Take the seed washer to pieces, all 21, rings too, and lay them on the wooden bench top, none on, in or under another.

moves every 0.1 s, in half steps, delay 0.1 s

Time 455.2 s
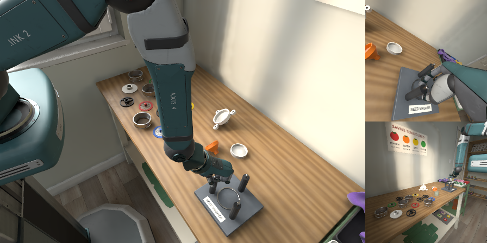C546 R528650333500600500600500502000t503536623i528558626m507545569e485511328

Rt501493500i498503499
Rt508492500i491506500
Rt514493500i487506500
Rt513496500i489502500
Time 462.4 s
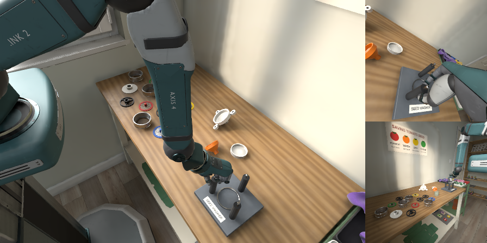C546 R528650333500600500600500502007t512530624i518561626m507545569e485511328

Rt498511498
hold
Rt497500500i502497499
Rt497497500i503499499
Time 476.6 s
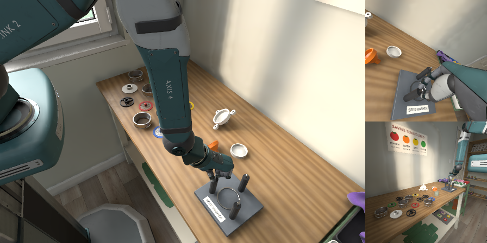C546 R527645334500600500600500503000t506539624i525552625m506545571e482505329

Rt505494500i495506500
Rt510494500i491506500
Rt510495500i491504500
Rt507500500i495499500
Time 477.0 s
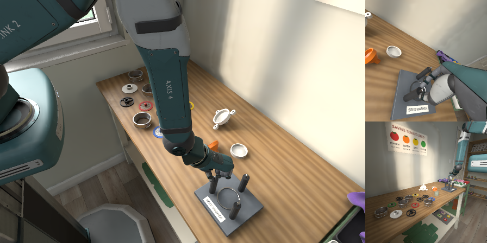C546 R527645334500600500600500503004t513533624i519559625m506545571e482505329

Rt503506499i499493499
Rt501511498i501489498
Rt498510498i501490498
hold
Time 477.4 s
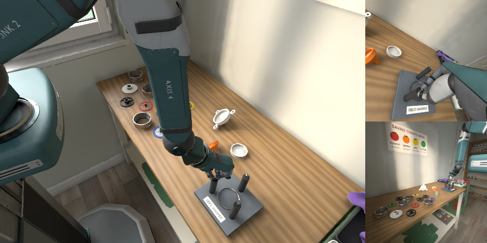C546 R527645334500600500600500503000t517536624i516555625m506545571e482505329

Rt498508498
Rt498508498i502492497
Rt498509498i503491497
Rt497510497
Ri503491497
Rt497510498
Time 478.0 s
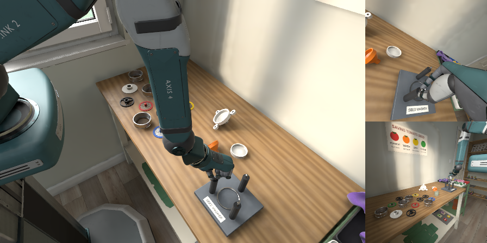C546 R527644334500600500600500503000t515536625i518555626m506545571e482505329

Rt499510498i502490497
Rt501508499i501492498
Rt498505499i501495499
Rt495501499i503499499
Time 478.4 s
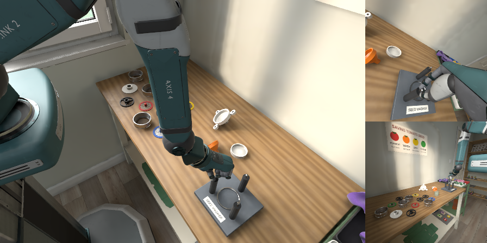C546 R527645334500600500600500503000t511538625i523553626m506545571e482505329

Rt493499499i504501499
Rt497496499i502503499
Rt502494500i497505500
Rt507494500i493506500
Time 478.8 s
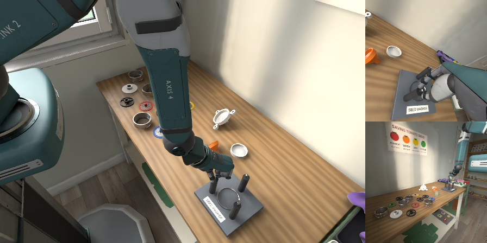C546 R527645334500600500600500503000t505538624i526553625m506545571e482505329

Rt509495500i492505500
Rt499501500i501500500
Rt502500501i498502501m500499502
Rt503500500i497502500m500499503
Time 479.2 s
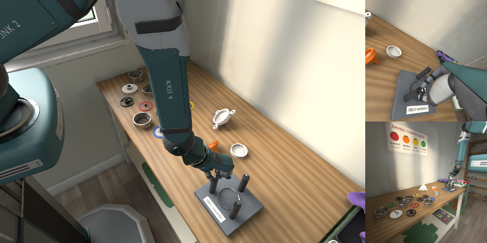C546 R527645334500600500600500503004t512532624i520559625m506545571e482505329

Rt504498500
Rt502492500i496508500
Ri498508500
hold
